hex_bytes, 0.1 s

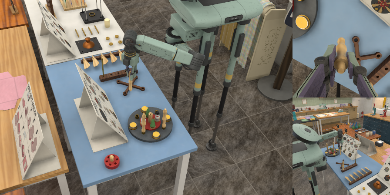R -59 1235 1454, 0 100 1, -85 0 53, 18. Base. Camera 1430, 2 70 72, 100 -2 0

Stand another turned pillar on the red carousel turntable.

8C07757FA807804768FFA800800800
